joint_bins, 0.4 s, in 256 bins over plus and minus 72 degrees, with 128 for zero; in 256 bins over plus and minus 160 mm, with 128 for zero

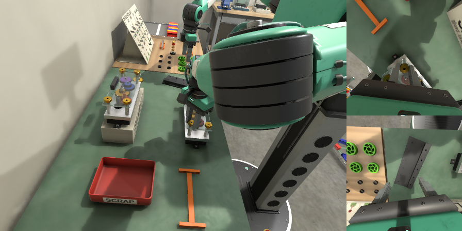R joints 114 70 -137 125 82 -65 41, 431 -367 155, 0 0 -100, -21 98 0, 80. L joints 89 33 -117 123 73 -67 -44, 416 111 101, 0 -1 -100, 67 -74 1, 25. Torso joints 713. Base. Camera 519 657 552, -5 -79 -62, -99 -2 10

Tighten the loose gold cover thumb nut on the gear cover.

128 128 127 128 128 129 128 185 134 124 120 128 130 135 51 44 130 128 128 128
